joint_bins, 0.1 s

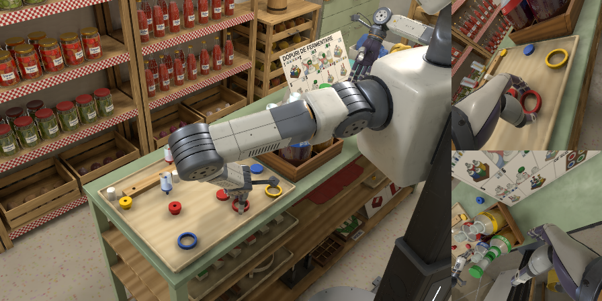R joints 72 41 -66 61 -73 98 -115, 576 -223 269, -58 75 -33, 37 -13 -92, 96, tips 15 -12 123, 21 106 124, 4 106 125, -13 107 122, -28 104 102. L joints 19 87 -79 121 -14 -22 85, 318 353 21, 0 0 -100, -94 34 0, 50, tips 15 -14 124, 24 -79 125, 7 -78 125, -10 -40 61, -21 -40 55. Torso joints 768. Base. Camera -549 753 963, 74 -30 -61, -37 -93 0

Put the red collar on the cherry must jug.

128 128 128 128 128 128 128 255 128 128 128 128 128 128 128 128 128 128 128 128 128 128 128 129 131 129 131 131 128 126 92 128 128 128 128 128 128 127 127 129 128 127 127 128 128 127 128 128 128 128
